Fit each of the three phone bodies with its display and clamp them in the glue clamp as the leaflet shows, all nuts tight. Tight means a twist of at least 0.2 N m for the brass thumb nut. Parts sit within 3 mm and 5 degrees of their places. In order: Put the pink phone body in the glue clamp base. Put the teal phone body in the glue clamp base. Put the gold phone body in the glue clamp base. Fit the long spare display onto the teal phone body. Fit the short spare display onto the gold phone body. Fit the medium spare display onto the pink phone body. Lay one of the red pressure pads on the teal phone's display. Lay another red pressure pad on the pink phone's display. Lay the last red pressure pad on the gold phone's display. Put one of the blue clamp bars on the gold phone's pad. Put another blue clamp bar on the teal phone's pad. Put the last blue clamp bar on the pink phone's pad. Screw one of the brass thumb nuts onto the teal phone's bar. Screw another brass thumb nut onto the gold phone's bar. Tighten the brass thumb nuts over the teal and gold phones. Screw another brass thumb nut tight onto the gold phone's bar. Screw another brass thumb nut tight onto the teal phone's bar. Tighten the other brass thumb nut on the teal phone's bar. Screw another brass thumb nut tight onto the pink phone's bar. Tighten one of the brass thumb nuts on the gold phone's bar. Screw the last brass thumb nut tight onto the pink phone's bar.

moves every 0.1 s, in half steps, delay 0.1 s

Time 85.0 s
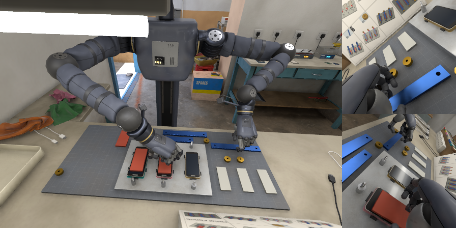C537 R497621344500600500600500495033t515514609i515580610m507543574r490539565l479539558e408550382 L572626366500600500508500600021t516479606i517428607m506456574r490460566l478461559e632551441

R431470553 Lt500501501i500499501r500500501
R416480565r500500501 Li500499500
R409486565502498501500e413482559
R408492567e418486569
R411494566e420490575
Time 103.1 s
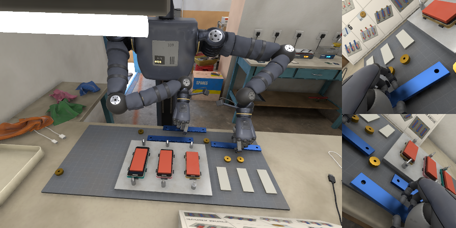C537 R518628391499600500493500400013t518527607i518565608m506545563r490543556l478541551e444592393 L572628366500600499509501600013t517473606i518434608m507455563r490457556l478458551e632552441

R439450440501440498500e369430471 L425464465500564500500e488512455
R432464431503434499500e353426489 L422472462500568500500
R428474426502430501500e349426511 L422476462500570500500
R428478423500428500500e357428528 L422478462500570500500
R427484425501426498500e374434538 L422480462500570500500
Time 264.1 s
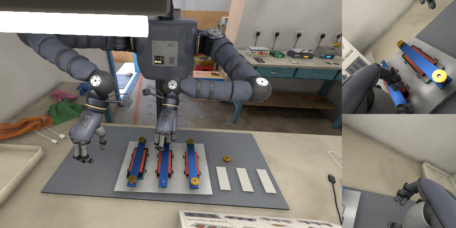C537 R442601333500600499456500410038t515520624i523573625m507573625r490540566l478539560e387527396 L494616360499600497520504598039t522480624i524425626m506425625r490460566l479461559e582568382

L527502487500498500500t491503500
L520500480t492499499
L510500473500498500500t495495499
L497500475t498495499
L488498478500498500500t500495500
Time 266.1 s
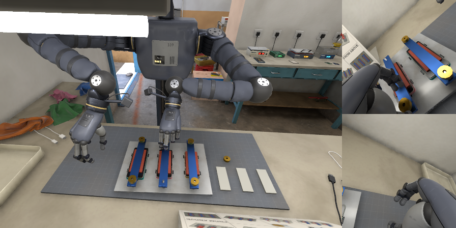C537 R442601333500600499456499410038t515520624i523573625m507573625r490540566l478539560e388527396 L497616360499600496514504599047t515488625i524425626m506425625r490460566l479461559e583569383

L509500494t499495499
L517502487t499494499
L516500479t499493499
R501500498 L510500473t499492500
L498498473t501491500
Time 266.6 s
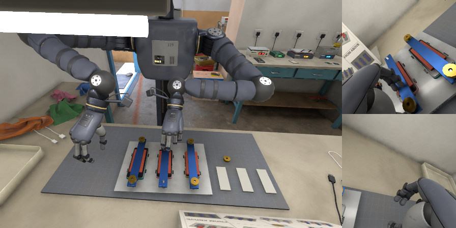C537 R442601333500600499456499410038t515520624i523573625m507573625r490540566l478539560e388527396 L500616358499600497514503599047t513487624i524425626m506425625r490460566l479461559e585568384

L489498476t503491500
L479498484
L474500493t504497500
R499500502 L472502503t504500500
L476502511t503503500e478500491
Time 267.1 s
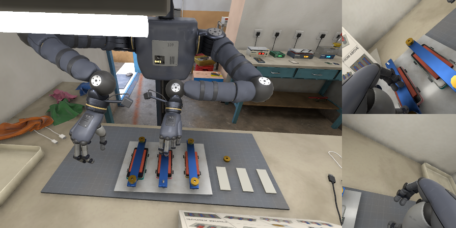C537 R443601333500600499456499410038t515520624i523573625m507573625r490540566l478539560e388527396 L497616353499600496514504599036t513476624i524425626m506425625r490460566l479461559e583568382

L484502521t503505500
L493500526t502506500
L502500527t501509501
L510502525t499510501
L521502518t496511501
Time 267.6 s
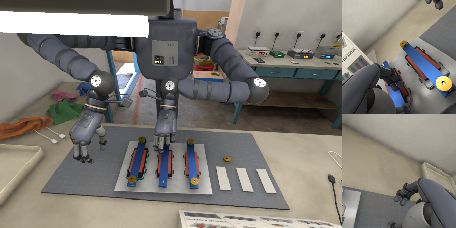C537 R442601333500600500456500410038t515520624i523573625m507573625r490540566l478539560e388527396 L493616357499600496514504599035t519475623i524425626m506425625r490460566l479461559e579569381

L527504510t495510501
L530502498t493507501
L526502488t493502500
L519500481t496498500
L511498476t498495500
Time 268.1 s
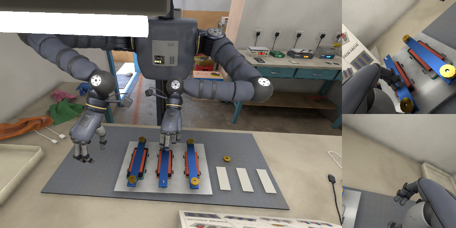C537 R442601333500600499456499410038t515520624i523573625m507573625r490540566l478539560e388527396 L499616359499600496514504599050t514490625i524425626m506425625r490460566l479461559e584569383

L499498476t499495500
L489500476t501493500e488492492
L479500484t503494500
L475498491t505494500
L472498503t508494500
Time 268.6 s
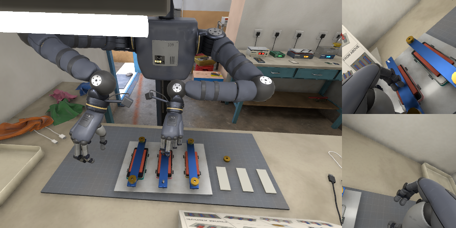C537 R443601333500600499456499410038t515520624i523573625m507573625r490540566l478539560e388527396 L499616353500600496514504599045t508485624i524425626m506425625r490460566l479461559e584567383

L473500513t509497500
L481502523t509502500
L489504529t507505501
L501504529t504508501
L512504526t501510501
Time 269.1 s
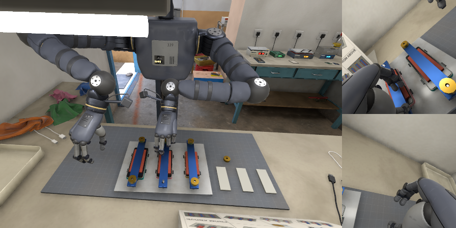C537 R442601333500600499456499410038t515520624i523573625m507573625r490540566l478539560e388527396 L493616356499600496515504599034t518474623i524425626m506425625r490460566l479461559e579568381

L520502517500498500500t498508501
L525502509t496508501
L529502499t493509501
L529502495t491507500
L526502504t490505500e520490506
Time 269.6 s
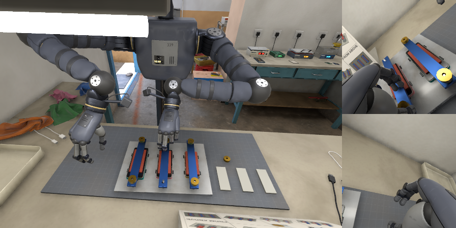C537 R442601333500600499456499410038t515520624i523573625m507573625r490540566l478539560e387527396 L497616359499600496514504599043t527483624i524425626m506425625r490460566l479461559e583569383

L518502516t488500500
L499500521504502500500t491495500
L484502521508502498500t497493500
L485502512t501494500
L494502506
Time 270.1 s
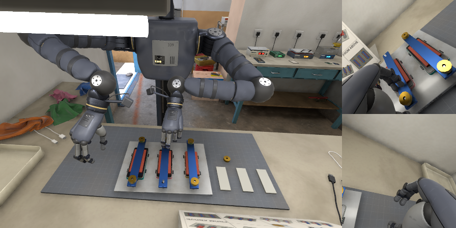C537 R443601333500600499456499410038t515520624i523573625m507573625r490540566l478539560e388527396 L499616363499600499514501599045t512485625i524425626m506425625r490460566l479461559e584569383

Lt502498500
hold
hold
Li500501500
Lt500495500i500505500m500505500
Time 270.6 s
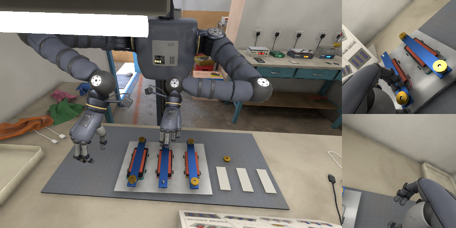C537 R442601333500600499456499410038t515520624i523573625m507573625r490540566l478539560e388527396 L498616363500600500514500599041t515481625i524425625m506425625r490460566l479461559e583569383

L500500500500502500500
L500500500500504500500t500495500i500506500m500505500
L500500500500506500500t500495500i500506500m500505500
L500502500500506500500t500495500i500506500m500505500
L500502500500508500500t500498500i500506500m500505500
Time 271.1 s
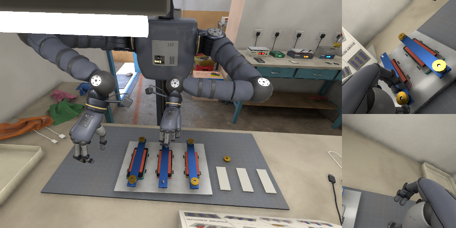C537 R442601333500600499456499410038t515520624i523573625m507573625r490540566l478539560e388527396 L498616363500600499517501599029t515475625i524432626m506432625r490460566l479461559e584569383

L500502500500512500500t500500499i500506500m500505500
L500502500500520500500i500506500m500505500
L500502500501534498500i500506500m500505500
L502502501503550499500i500507500m500505500
L501502503502560501500i500503499m500501500e544472516
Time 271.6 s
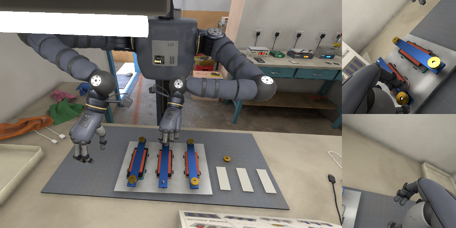C537 R442601333500600499456499410038t515520624i523573625m507573625r490540566l478539560e388527396 L498616363500600499533501594021t515475624i524440626m506440626r490460566l479461559e587567384

L500504504502566501500t501485497i498509496m500505497r500499498l500500499
L500504504500570500500t503471490i496516492m500511493r500500497l501500498
L502504504500570500500t504463484i495521490m499516490l501499497
L500504504502570501500t501464485m499515492r500500497
L501502503502570501500t499466485i498524490r500500497l501500497
